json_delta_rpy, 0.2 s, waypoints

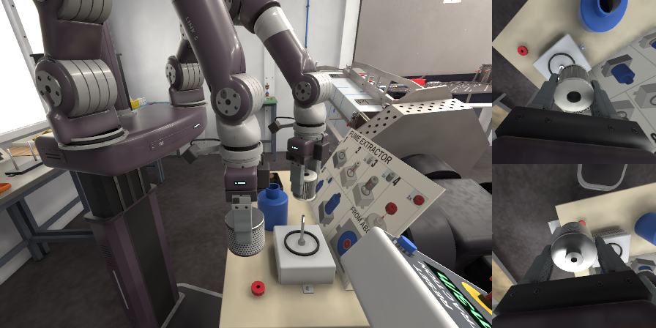R 396 -205 1074, 0 0 -100, -29 96 0, 72. L 486 -13 1063, -1 1 -100, 48 88 0, 55. Base. Camera 523 -534 1348, -31 86 -41, 95 32 -4

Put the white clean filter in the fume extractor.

{"right": {"position": {"x": 0.0, "y": -0.4, "z": 0.2}, "grip": 0.66}, "left": {"position": {"x": 5.7, "y": -36.3, "z": -10.0}, "rotation": {"roll": -0.6, "pitch": -0.3, "yaw": -0.1}, "grip": 0.48}, "base": {"forward": -0.1, "left": 0.1, "turn_left": 0.0}}
